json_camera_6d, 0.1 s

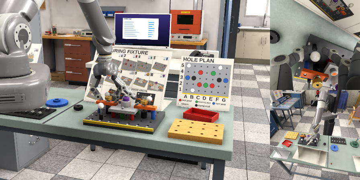R -127 39 1373, 3 96 27, 100 -4 2, 37, tips 0 -31 176, 30 116 164, 0 29 178, -30 124 158. Base. Camera 440, 1 -97 -26
{"arm": {"position": [-0.127, 0.039, 1.373], "rotation": [-0.030, -0.267, 0.963, 0.999, -0.038, 0.021], "gripper": 0.037, "thumb": [0.000, -0.031, 0.176], "index": [0.030, 0.116, 0.164], "middle": [0.000, 0.029, 0.178], "ring": [-0.030, 0.124, 0.158]}, "base": [0.000, 0.000, 0.000]}

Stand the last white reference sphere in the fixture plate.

{"arm": {"position": [-0.127, 0.003, 1.363], "rotation": [-0.030, -0.265, 0.964, 0.999, -0.038, 0.021], "gripper": 0.037, "thumb": [0.000, -0.031, 0.176], "index": [0.030, 0.120, 0.160], "middle": [0.000, 0.029, 0.178], "ring": [-0.030, 0.124, 0.157]}, "base": [0.000, 0.000, 0.000]}
